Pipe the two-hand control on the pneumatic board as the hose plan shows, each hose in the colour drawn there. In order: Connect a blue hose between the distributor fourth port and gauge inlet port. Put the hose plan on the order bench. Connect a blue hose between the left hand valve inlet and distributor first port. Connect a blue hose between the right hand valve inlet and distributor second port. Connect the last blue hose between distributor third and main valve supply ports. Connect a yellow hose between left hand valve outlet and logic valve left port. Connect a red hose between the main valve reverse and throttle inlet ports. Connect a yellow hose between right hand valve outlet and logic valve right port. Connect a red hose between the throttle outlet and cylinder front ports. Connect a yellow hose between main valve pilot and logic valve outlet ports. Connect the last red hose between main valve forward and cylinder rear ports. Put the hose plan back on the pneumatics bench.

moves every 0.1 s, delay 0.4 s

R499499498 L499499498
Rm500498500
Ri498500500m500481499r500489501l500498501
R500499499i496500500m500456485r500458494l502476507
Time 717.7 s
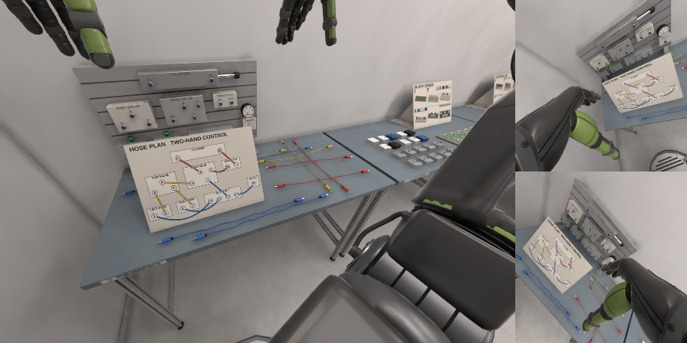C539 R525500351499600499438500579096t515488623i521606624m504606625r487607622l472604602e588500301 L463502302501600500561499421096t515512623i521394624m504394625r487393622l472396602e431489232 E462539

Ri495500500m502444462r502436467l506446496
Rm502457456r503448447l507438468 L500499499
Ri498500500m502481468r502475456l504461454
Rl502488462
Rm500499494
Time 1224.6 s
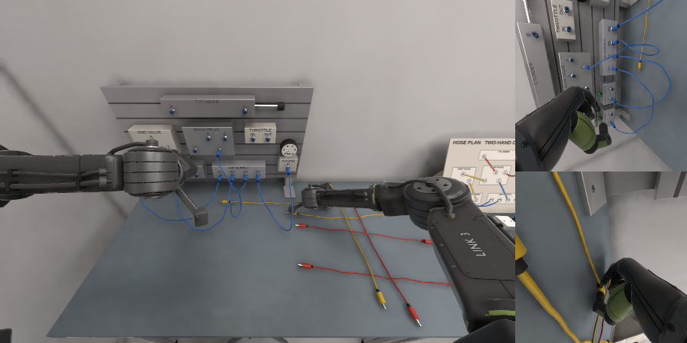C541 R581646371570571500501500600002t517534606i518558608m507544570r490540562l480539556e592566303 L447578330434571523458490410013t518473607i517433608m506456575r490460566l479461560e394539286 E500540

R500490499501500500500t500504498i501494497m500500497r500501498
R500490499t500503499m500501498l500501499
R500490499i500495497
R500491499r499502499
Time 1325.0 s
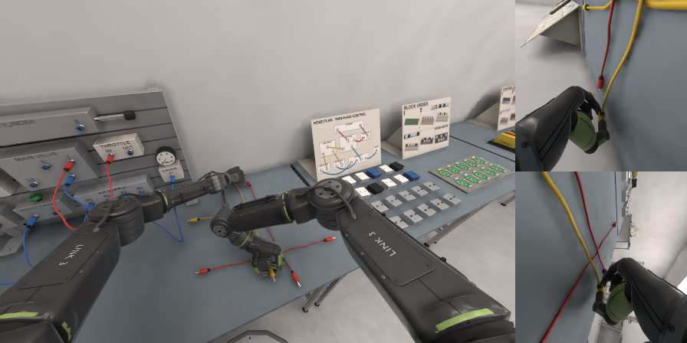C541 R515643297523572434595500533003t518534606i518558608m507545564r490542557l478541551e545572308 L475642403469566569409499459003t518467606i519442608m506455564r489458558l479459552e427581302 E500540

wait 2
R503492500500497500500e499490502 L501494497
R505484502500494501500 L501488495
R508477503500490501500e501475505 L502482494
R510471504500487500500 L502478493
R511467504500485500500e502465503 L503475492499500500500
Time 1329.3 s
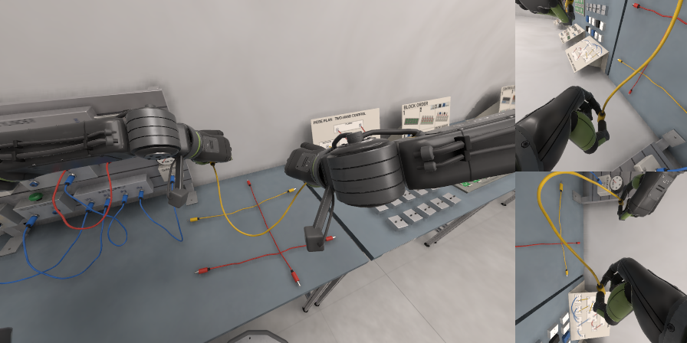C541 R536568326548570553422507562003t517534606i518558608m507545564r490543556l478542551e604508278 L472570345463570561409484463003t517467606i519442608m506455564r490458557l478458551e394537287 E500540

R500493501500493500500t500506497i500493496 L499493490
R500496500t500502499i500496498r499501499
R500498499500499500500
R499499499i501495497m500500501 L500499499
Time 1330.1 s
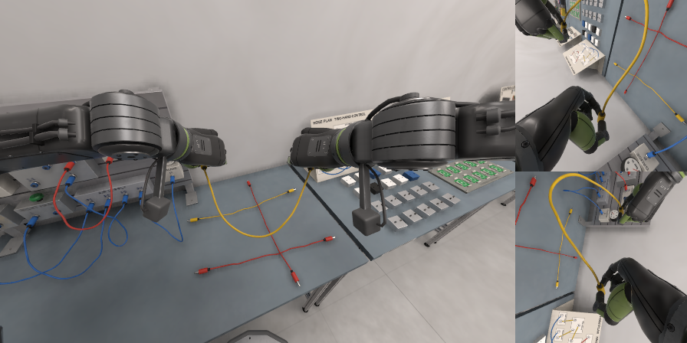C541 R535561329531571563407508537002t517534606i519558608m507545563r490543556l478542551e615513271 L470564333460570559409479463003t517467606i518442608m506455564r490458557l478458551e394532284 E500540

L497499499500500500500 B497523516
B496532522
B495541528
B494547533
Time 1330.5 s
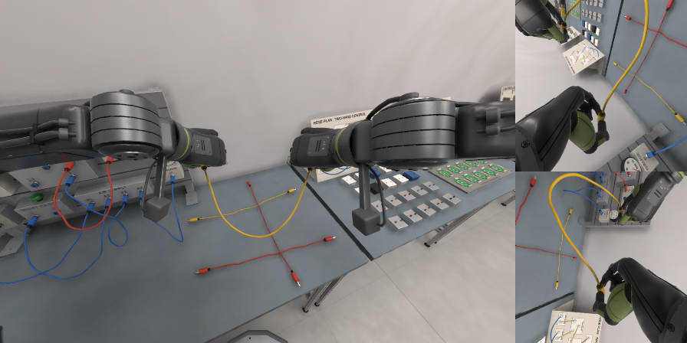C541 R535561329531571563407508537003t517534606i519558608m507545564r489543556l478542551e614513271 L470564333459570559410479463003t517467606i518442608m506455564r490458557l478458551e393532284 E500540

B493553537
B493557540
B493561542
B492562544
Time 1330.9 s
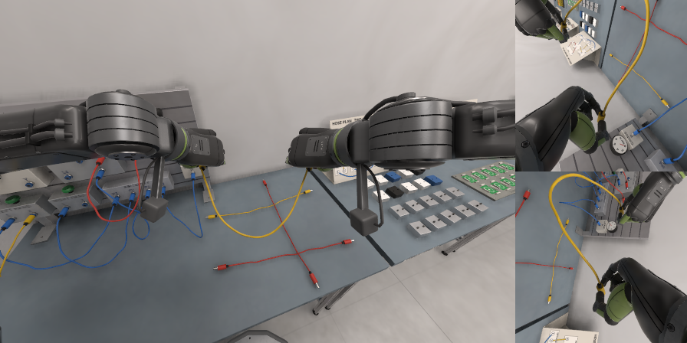C541 R534561328531571563407508537003t517534606i519558608m507545564r490543557l478542551e613512271 L469564333459570559410479463003t517467606i518442608m506455564r490458557l478458551e392532283 E500540

B492562544
B492561543
B492558540
B493554537
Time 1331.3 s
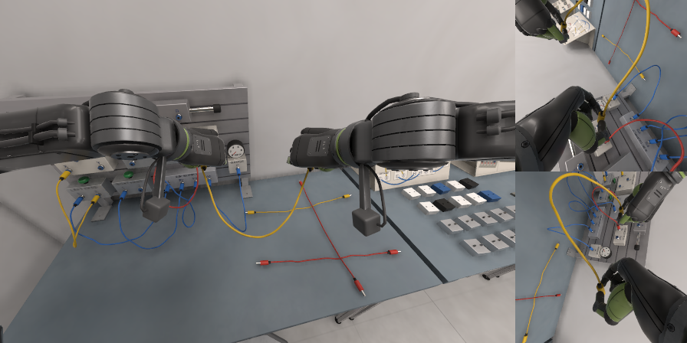C541 R535561328531571563407508537003t517534606i519558608m507545564r490543557l478542551e610513272 L470564333459570559410479463003t517467606i518442608m506455564r490458557l478458551e389532282 E500540

B494548534
B495541529
B496533523
B498524517
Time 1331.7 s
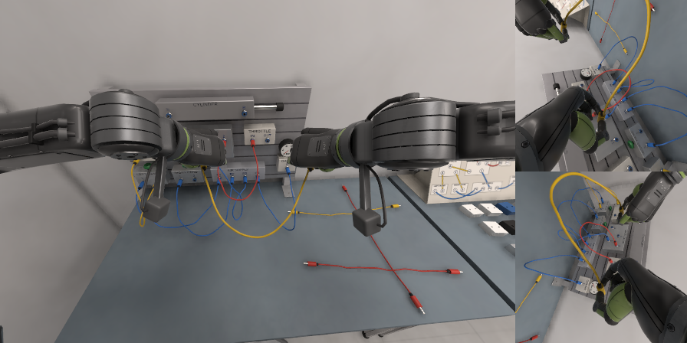C541 R535561328532571563407508537003t517534606i519558608m507545564r490543557l478542551e612513272 L471564333460570559410479463003t517467606i518442608m506455564r490458557l478458551e390532282 E500540

B499515510
hold
hold
hold
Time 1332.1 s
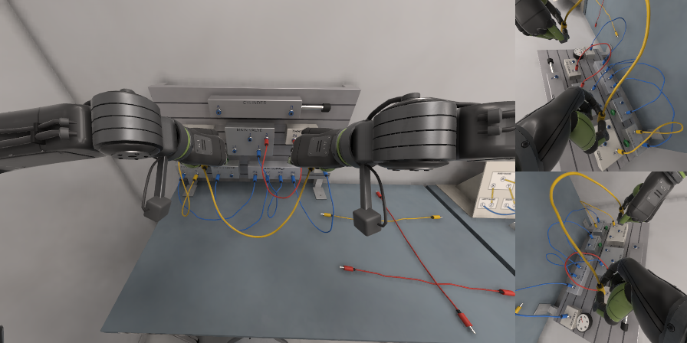C541 R536561329532571563408508537003t517534606i519558608m507545564r490543557l478542551e615513271 L471564333460570559409479463003t517467606i518442608m506455564r490458557l478458551e394532284 E500540

hold
hold
hold
hold
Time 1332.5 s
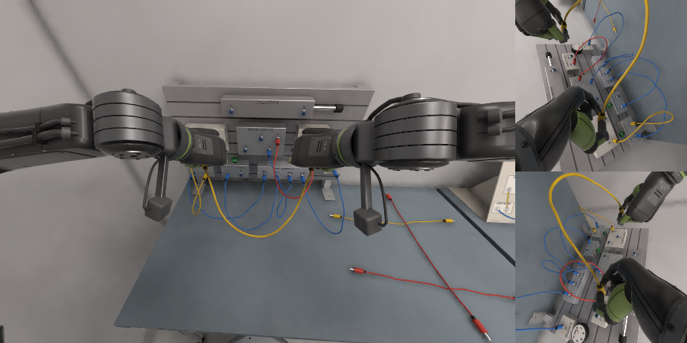C541 R536561329532571563408508537003t517534606i519558608m507545564r490543557l478542551e616513270 L471564333460570559409479463003t517467606i518442608m506455564r490458557l478458551e395532285 E500540

hold
hold
R500500499500499500500 L503504502500501501500
R499502499500498501500 L504510505500503502500
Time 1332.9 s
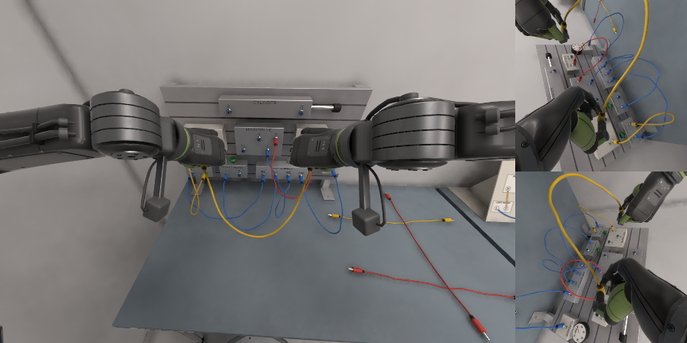C541 R535561329531571563407508537003t517534606i519558608m507545564r490543557l478542551e615513271 L470564333459570559410479463003t517467606i518442608m506455564r490458557l478458551e394532284 E500540

R498503500500497501500 L505516508499504503500
R497504500501496501500 L506520510499505503500t501497498i501505497
R496504500501496501500 L508523513499506504500
R496505500500496501500 L508525514499507504500
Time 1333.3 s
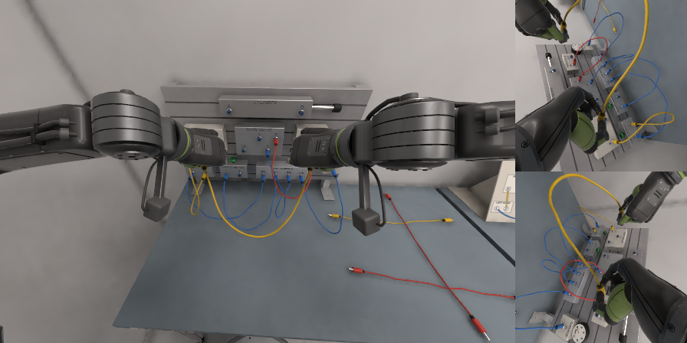C541 R535561329531571563407508537003t517534606i519558608m507545564r490543557l478542551e615513271 L471564333460570559410479463003t517467606i518442608m506455564r490458557l478458551e394532285 E500540

R496505501500495501500 L508525513499507504500
R496505501500495501500 L508525513499506504500
R496505500500495501500 L508525514499506504500
R496505500501495501500 L509526514499507504500e510509510
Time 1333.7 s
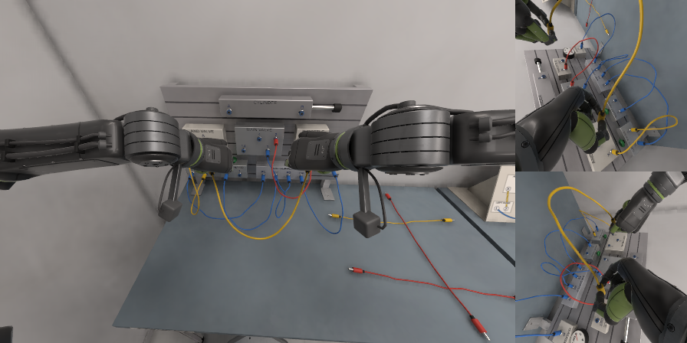C541 R534563329527571565406507532003t517534606i519558608m507545564r490543557l478542551e616515272 L473572338460569561408474469003t517467606i518442608m506455564r490458557l478458551e396536288 E500540

R496505500501495502500 L508526514499507504500
R496505500500495502500 L508525514500507504500
R496505500500495501500 L506524516500506503500
R496505500501495501500 L505522519501506502500
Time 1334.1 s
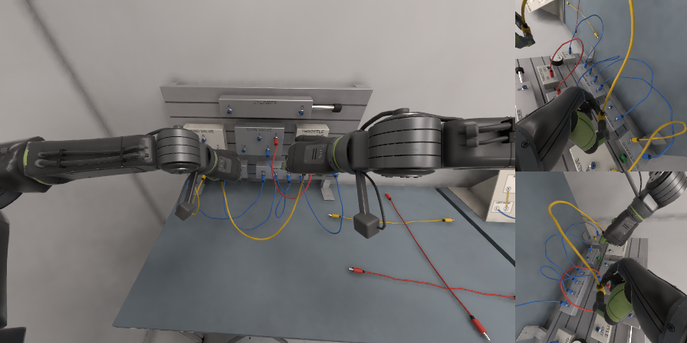C541 R532566330521572566403505525003t517534606i519558608m507545564r490543557l478542551e617518273 L477584345462567563408467480003t518467606i518442608m506455564r490458557l478458551e400541293 E500540

R496505500500495501500 L505521520501506502500
R495505500500495501500 L505522520501506502500
R495505500500496501500 L505522519501506501500i501506496
R496505500500496501500 L504521519501506501500i501506497
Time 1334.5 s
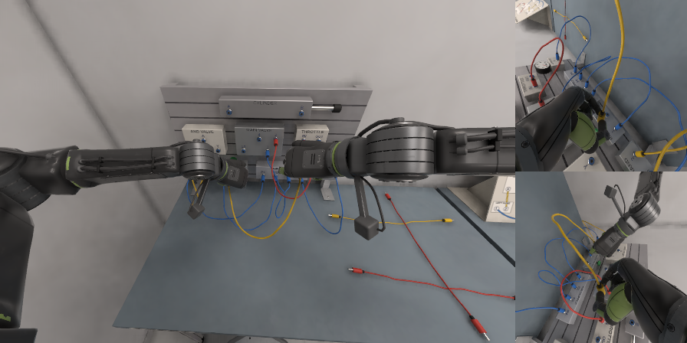C541 R530569331515572568402503518003t517534606i519558608m507545564r490543557l478542551e618521273 L481596352464566566408461489003t518467606i518442608m506455564r490458557l478458551e404546297 E500540

R496505501501495502500 L504519518501505501500r500499499
R497504501501496501500 L504517516501505501500i501505498
R498503500500497501500 L503512512501504501500i501506497
R498501499 L502508507t499498499i501505497
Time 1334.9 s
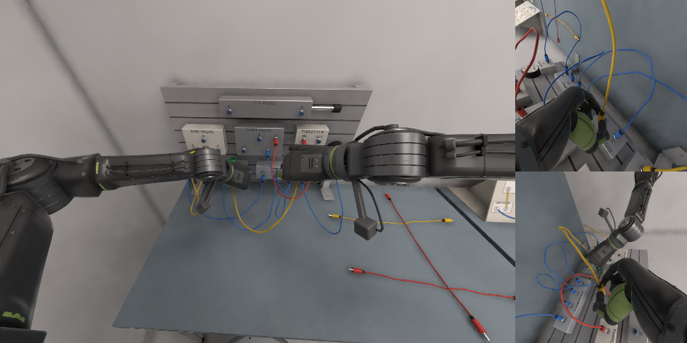C541 R528571331509572569401502512003t517534606i519558608m507545564r490543557l478542551e618523274 L483605360468564569409459496003t518467606i518442608m506455564r490458557l478458551e408551299 E500540

R498500499500499500500 L501503503501501500500
hold
R499499498
hold
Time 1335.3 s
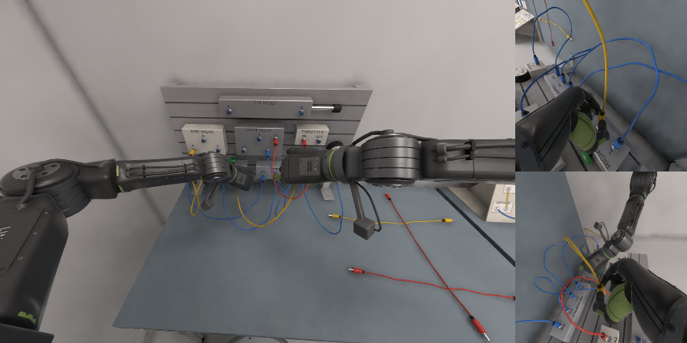C541 R526574332504571570400500505003t517534606i519558608m507545564r490543557l478542551e619525275 L485614369472563572410457503003t518467606i518442608m506455564r490457556l478458551e411555301 E500540

hold
R500499499t501503498
L498499499
R499499499
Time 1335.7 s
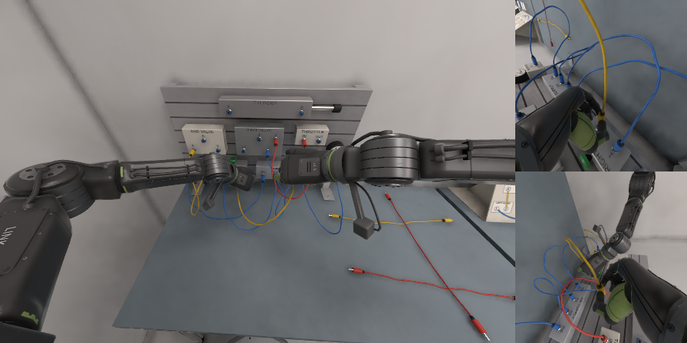C541 R526574332503571570400500504003t517534606i519558608m507545564r490543557l478542551e619525275 L485615370473563573410457503003t517467606i518442608m506455564r490457556l478458551e412556302 E500540

hold
hold
hold
L499499500
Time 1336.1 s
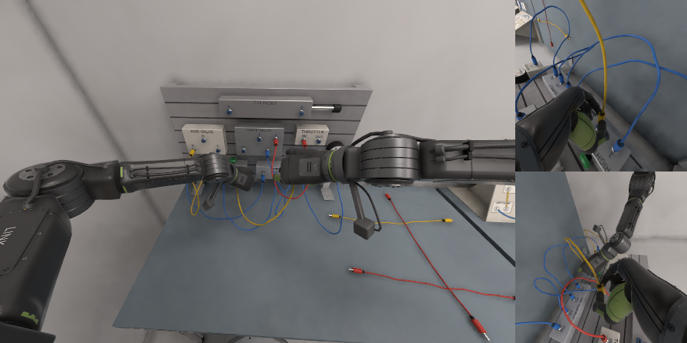C541 R526574332503571570400500504003t518534606i519558608m507545564r490543557l478542551e619525275 L485615370473563573410457503003t517467606i518442608m506455564r490457556l478458551e412556302 E500540

Ri501496498 L500499502499501500500
L500500503498501500500e503495502
L501499503498501500500
L501499504499501500500
L500498504499502500500
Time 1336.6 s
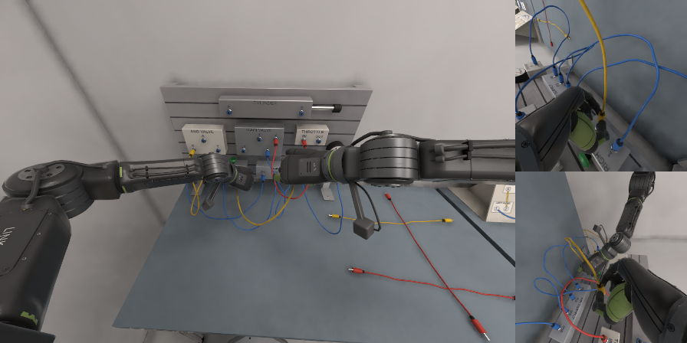C541 R526574332503571570400500504003t518533606i519558608m507545564r490543557l478542551e619525275 L485615370473563573410457503003t517467606i518442608m506455564r490457556l478458551e412556302 E500540

L499499503
L499499502
L500499501
L500498501
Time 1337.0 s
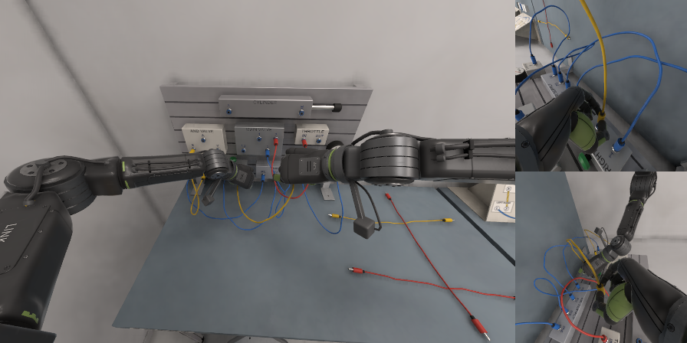C541 R526573332503571570400500504003t518534606i519558608m507545564r490543557l478542551e619525275 L485615372474565572410457506003t517467606i518442608m506455564r490457556l478458551e413554303 E500540

L500498501
L500499502
hold
L499499501
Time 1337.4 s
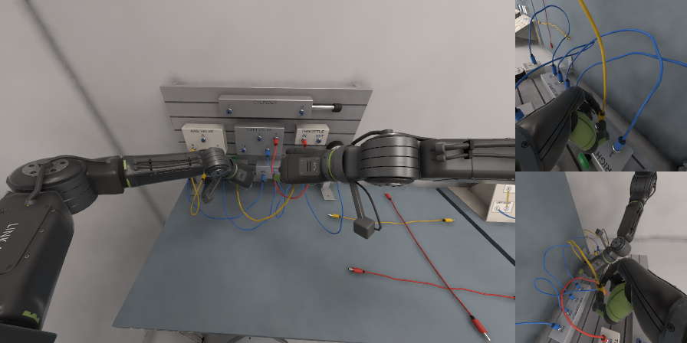C541 R526573332503571570400500504003t518534606i519558608m507545564r490543557l478542551e619525275 L485615373475565572410457507003t517467606i518442608m506455564r490457556l478458551e414554303 E500540

L499499502
L500499503t500497498
Lt500496498i501506497
L500499499t500495497i502507496
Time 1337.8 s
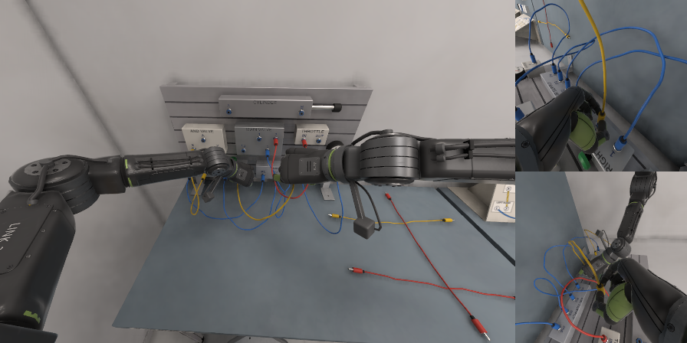C541 R526573332503571570400500504003t518534606i519558608m507545564r490543557l478542551e619525275 L485615374475565572410457507003t517467606i518442608m506455564r490457556l478458551e414554303 E500540

L499499499t500494497i502508496m500500499
hold
Lt499494497
hold
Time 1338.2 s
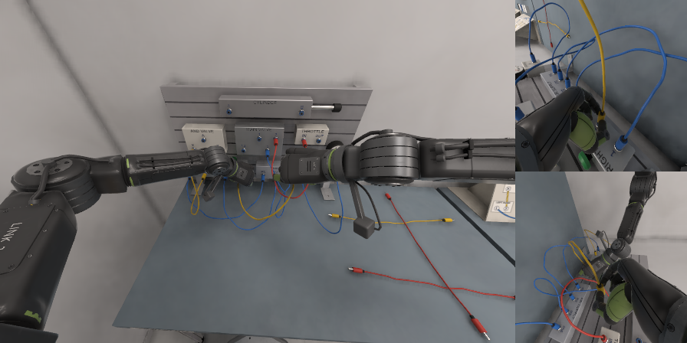C541 R526573332503571570400500504003t518534606i519558608m507545564r490543557l478542551e619525275 L486615375475565572410457507003t518467606i518442608m506455564r490457556l478458551e415555304 E500540

hold
hold
hold
L500500500t500494497
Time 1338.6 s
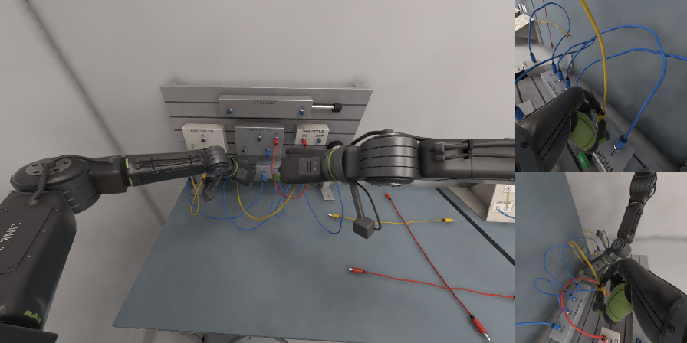C541 R526574332503571570400500504003t518534606i519558608m507545564r490543557l478542551e619525275 L486615375475565572410457507003t518466606i520442608m506455563r490457556l478458551e415554303 E500540

L499500501t500493497
L499499502t500492496i501510495
L500499503t500490495i501511493
L500499504t501488494i502513492
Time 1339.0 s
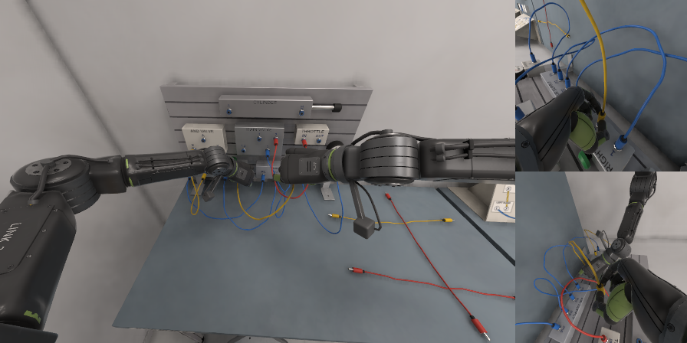C541 R526573332503571570400500504003t518534606i519558608m507545564r490543557l478542551e619525275 L486614375475565572410457507002t517466606i520442608m506455563r490457556l478458551e415554303 E500540

L500499504t501487493i502515491
L499499503500500500500t501485492i503516490
L499499504t501483490i504518488
L499499504
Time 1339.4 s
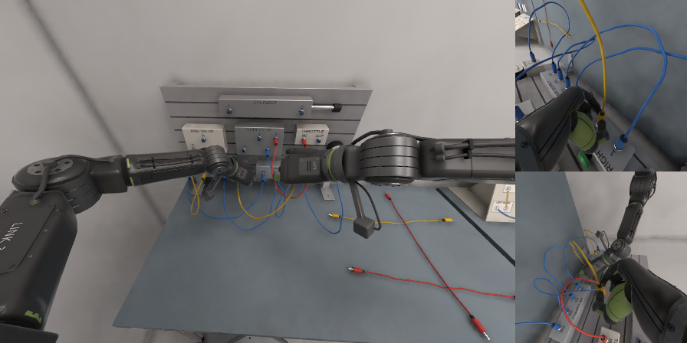C541 R526573332503571570400500504003t518534606i519558608m507545564r490543557l478542551e619525275 L486615376475565572410457507002t517466606i519442608m506455563r490457556l478458551e415555304 E500540

L499499505i503517489
L499499506
L499499506
L498499507
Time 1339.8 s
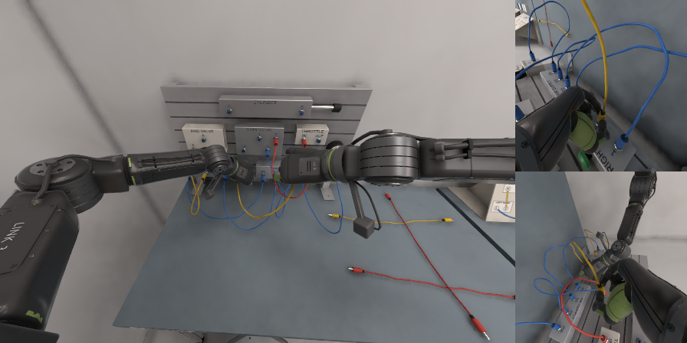C541 R526573332503571570400500504003t518534606i519558608m507545564r490543557l478542551e619525276 L486615377475565571410457507002t518466606i519443608m506455563r490457556l478458551e416555304 E500540

L498499508
L498499507
L499499506
L498499507
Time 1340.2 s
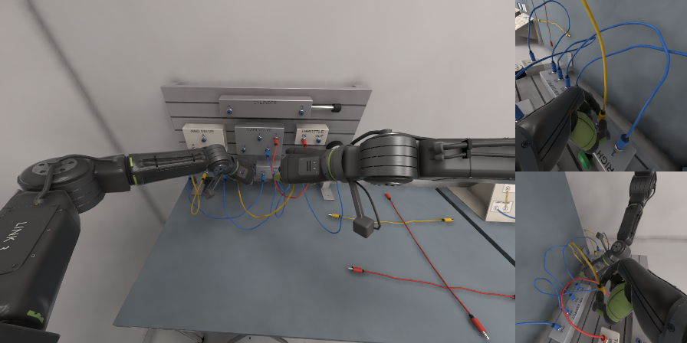C540 R526573333503571570400500504003t518534606i519558608m507545564r490543557l478542551e619525276 L486615378475565571410457507003t519467606i518443607m506455563r490457556l478458551e416555305 E500540

hold
L498499508
hold
L498499507
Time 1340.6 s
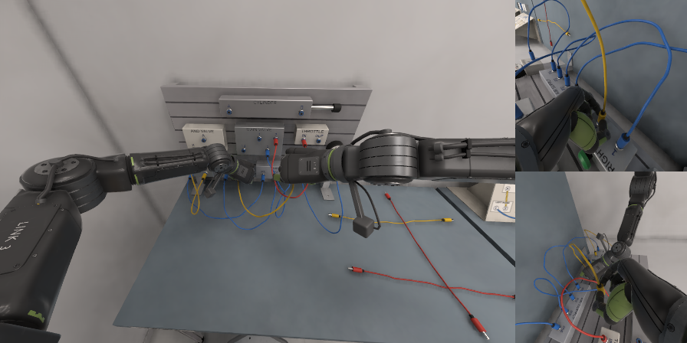C540 R526573333503571570400500504003t518534606i519558608m507545564r490543557l478542551e619525276 L486615378475565571410457508003t519467606i518443607m506455563r490457556l478458551e417555305 E500540

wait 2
L498499506
L498499504
L498499503
L498499502
L498499501
L498499500t500482490
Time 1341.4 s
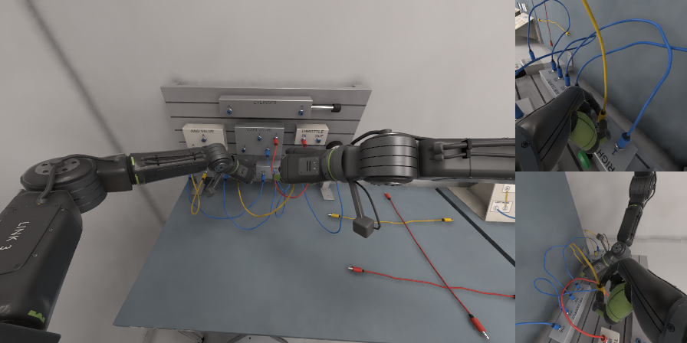C540 R526573333503571570400500504003t518534606i519558608m507545564r490543557l478542551e619525276 L486615379475565571410457508003t520467606i518443607m506455563r490457556l478458551e417555305 E500540

L498499499
L498499498
L498499497
L498499496t500484491i503515491
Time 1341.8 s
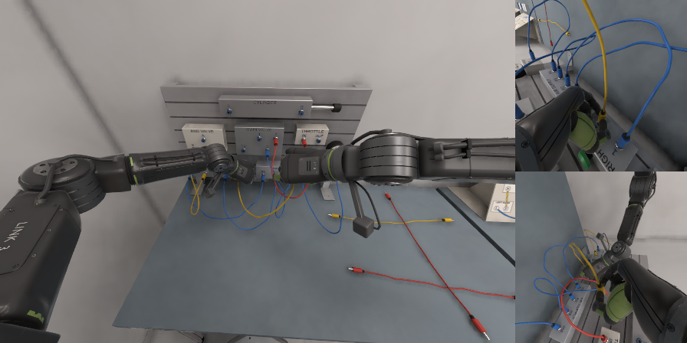C541 R526574332503571570400500504003t518534606i519558608m507545564r490543557l478542551e619525275 L486615378475565572410457507003t520467606i518443607m506455563r490457556l478458551e416555304 E500540

Lt500487492i503513492
Lt500485491i503515490
Lt501483490i504517489
Lt501482489i504517488
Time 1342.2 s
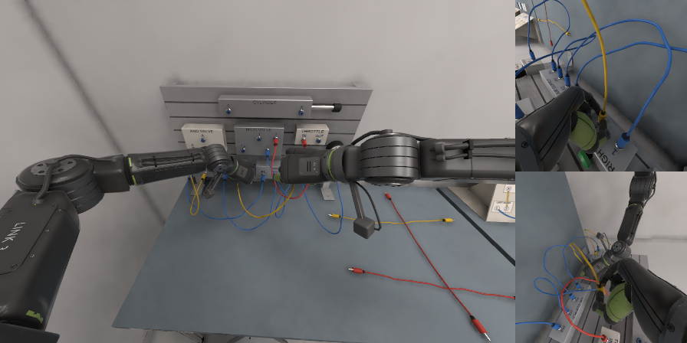C541 R526574332503572570400500504003t518534606i519558608m507545564r490543557l478542551e619525275 L486614377475565572410457507002t519466607i518443608m506455563r490457556l478458551e416555304 E500540

Lt501487493i502513492
L499499498t501496498i501504498
Lt500502500i499499500
L499500498t500504501i496496500
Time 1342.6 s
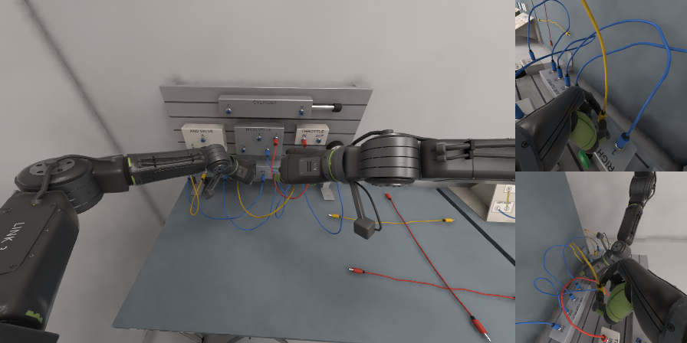C541 R526573332503571570400500504003t518534606i519558608m507545564r490543557l478542551e619525274 L485614377475565572410457507002t519466607i519442608m506455563r490457556l478458551e415555303 E500540

Lt500506501i498494500m500500501r500500501
Lt500506501i499493499m500501505r500500503l500501501
Lt499502499i499495499m500502507r500502506l501502505
Li499498499m500502508r501504505l500502504
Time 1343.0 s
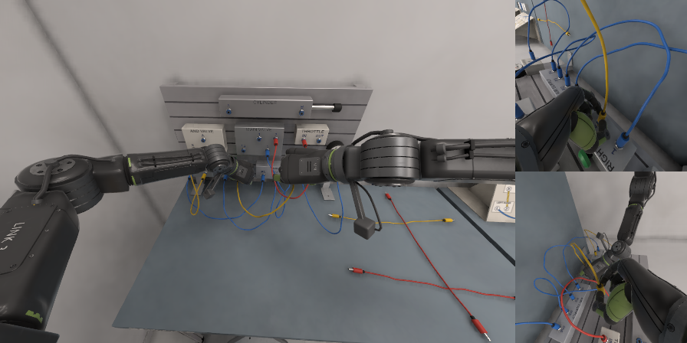C541 R526573332503571570400500504003t518534606i519558608m507545564r490543557l478542551e619525275 L485614377475565572410457507004t518467607i519441609m506455563r490457556l478458551e416555304 E500540

L500499499m500500506r500502505l501501506
Li500501500m500499504r500501504l500501504
Lm500499503l501501504
L500498498r500500502l500500502
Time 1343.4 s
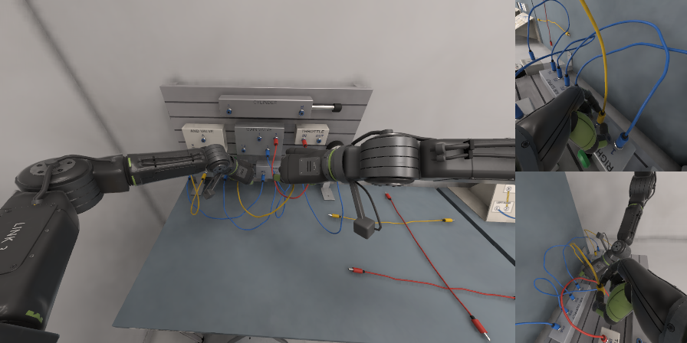C541 R526573332503571570400500504003t518534606i519558608m507545564r490543557l478542551e619525275 L485615377475565571410457507012t518472607i518434608m506457568r490458560l478460554e416555304 E500540

L502494496
L504488494r500500501
L506482491
L505479489
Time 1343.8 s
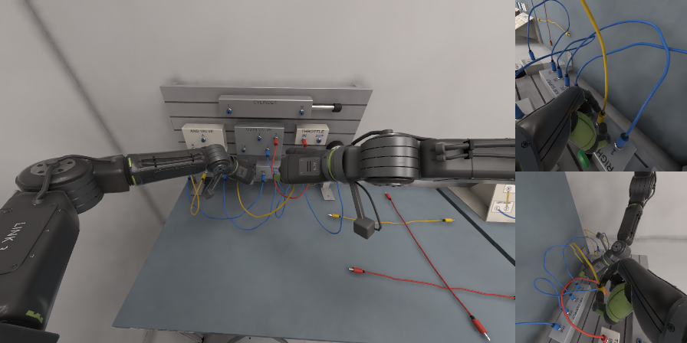C541 R526573332503571570400500504003t518534606i519558608m507545564r490543557l478542551e619525275 L485615377475565572410457507011t517472606i517435608m506456574r490460565l479461559e416555304 E500540

L499477486500497499500
L492477484500495498500
L489476483500495497500e485486491
L489477482500495497500
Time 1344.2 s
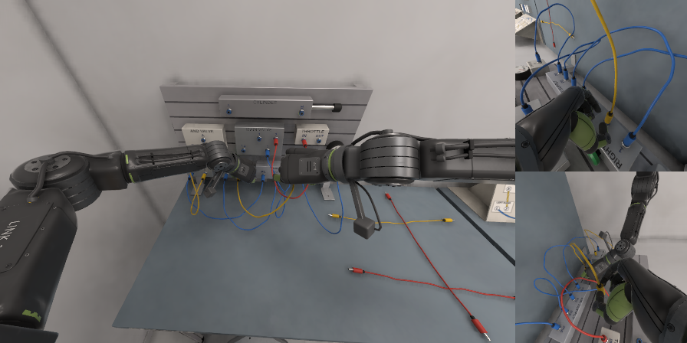C541 R526573332503571570400500504003t518534606i519558608m507545564r490543557l478542551e619525275 L488609374475565572410457507011t517472606i517435608m506456574r490460566l479461560e416553304 E500540

L490476482500495497500
L490475483500495497500
L489476483500494498500
R498499499 L488477484500494498500
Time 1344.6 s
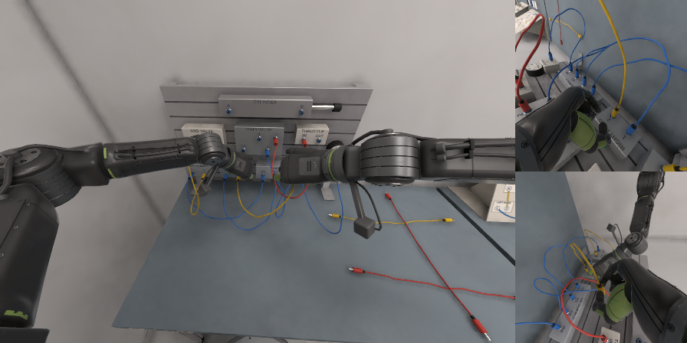C541 R526573332503571570400500504003t518534606i519558608m507545564r490543557l478542551e619525275 L485601369473566570409459502011t517472606i517435608m506456574r490460566l479461560e411548301 E500540

R493500501 L485479486500495498500
R485501503500500501500 L482481489500496498500
R477502506 L478482491500496498500
R472502509500500501500 L475483493500497498500
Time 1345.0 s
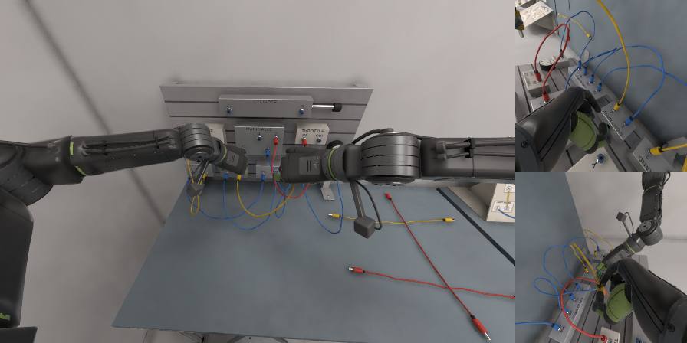C541 R526573332503571570400500504003t518534606i519558608m507545564r490543557l478542551e619525275 L481591362470567568407463495011t517472606i517435608m506456574r490460566l479461560e405543297 E500540

R468503510500500502500 L475483493501497497500
R467502510 L475483493500497497500
R467503510501500502500t499504498e470499525 L475483493500497498500e484495482
R467503510t499503498i500496498 L475483493500497498500
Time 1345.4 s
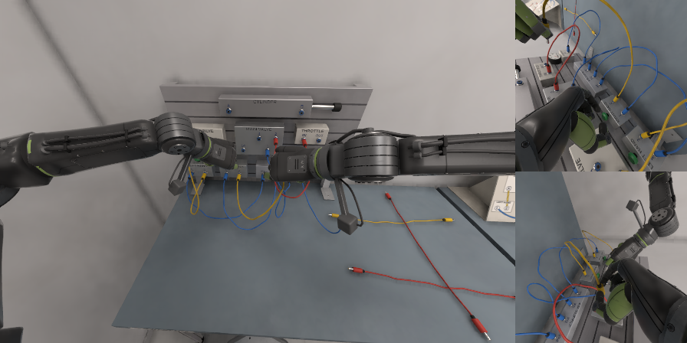C541 R520574334502572570400499504003t518534606i519558608m507545564r490543557l478542551e614524280 L473583357468568566407466489011t517472606i517435608m506456574r490460566l479461560e398540291 E500540

R468504510501500502500r500500499 L476483493501496498500
R468504511500500502500 L476485493500496498500
R469504515 L475486495500497499500
R471505518 L474489497500497499500
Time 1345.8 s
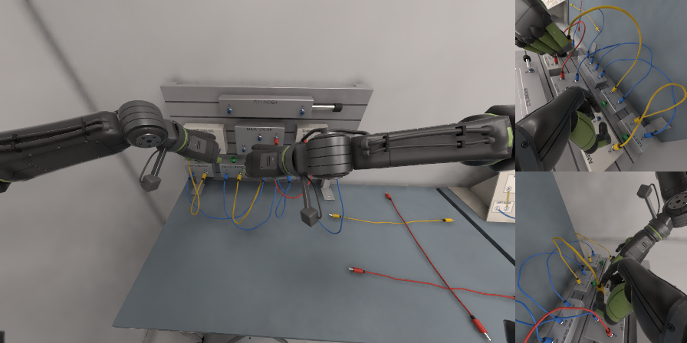C541 R505576339501572570400497504002t518534606i519558608m507545564r490543557l478542551e603524291 L461575354468568565406471484011t517472606i517435608m506456574r490460566l479461560e390540283 E500540

R472507519t501504498i501495498 L473493499500496499500
R472507519t501505497i501494497m500500499 L473497501500496500500
R473506519t501506497i501493496e469506511 L472499502500496501500
R474506519t500507497i501492496 L472499501500496501500
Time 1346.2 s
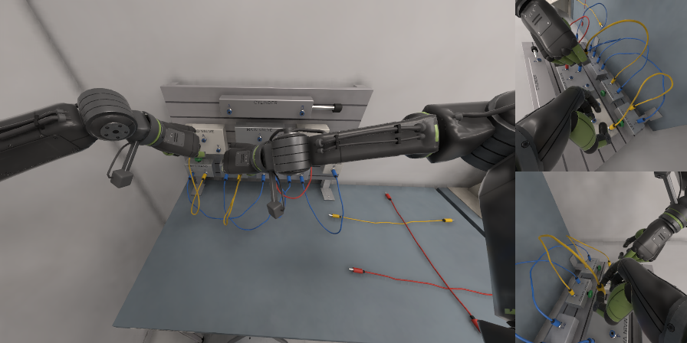C541 R492578344500572570400495505002t517534606i519558608m507545564r490543556l478542551e590526300 L452570352466569564406473480011t517472606i517435608m506456574r490460566l479461560e384540275 E500540

R476507521t501508496i502491495 L472499501500497500500
R478507522499500500500 L472499501500497500500
R484505524498500501500 L475499501500496500500
R489504524498500501500 L479498501
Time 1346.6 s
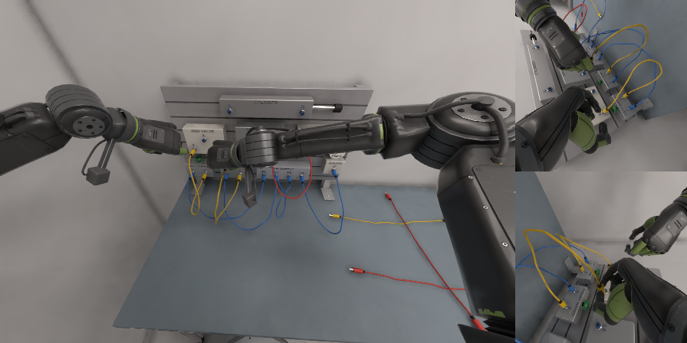C541 R478582354500572570400495505002t518534606i518558608m507545563r490543556l478542551e577528305 L438569353463569562407473474011t517472606i517435608m506456574r490460566l479461560e380542268 E500540

R494503519e483502501 L485498501500498500500
R496501511499500500500 L490498500e498498494
R499498504t500507496i500492496 L496498499501499501500
R501498500500500501500t500504498i500495498
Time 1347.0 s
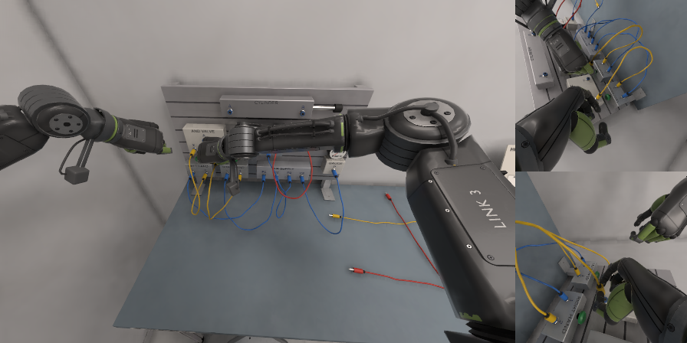C541 R470585363500573568400495505002t518534606i519558608m507545563r490543556l478542551e565531308 L427569353460569560408474470011t517472606i517435608m506456574r490460566l479461560e377544262 E500540

Rt500503498i500496498
hold
Rm500500501 L501499499
hold
